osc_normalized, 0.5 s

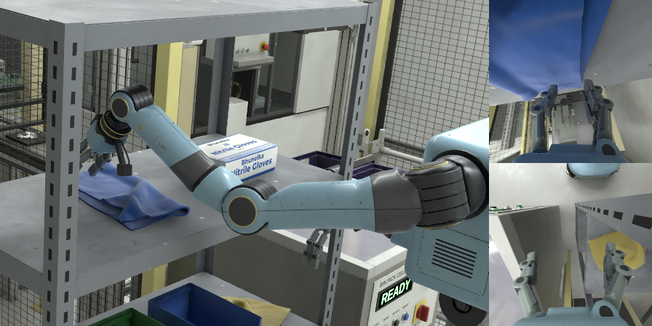R 516 -241 1099, 0 0 -100, 0 100 0, 104. L 752 407 1412, 61 2 -79, 17 97 16, 47. Camera -531 1491 2004, 58 -75 -31, -77 -64 10

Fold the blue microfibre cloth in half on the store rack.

[0.000, 0.001, 0.000, 0.000, 0.000, 0.000, -1.00, -0.006, -0.009, -0.059, 0.019, -0.002, 0.000, 0.10]
